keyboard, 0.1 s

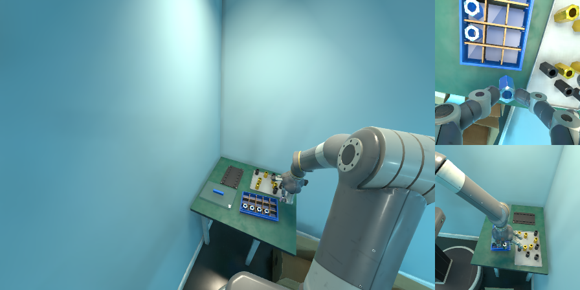R 367 707 457, 1 100 6, 19 -7 98, 18, tips 0 -22 175, 30 103 173, 0 19 178, -30 99 175. Base. Camera 1637, 0 62 79, 100 0 0

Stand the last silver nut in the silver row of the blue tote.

> a12 f2 s12 x15 index 0 -2 1 ring 0 -2 1
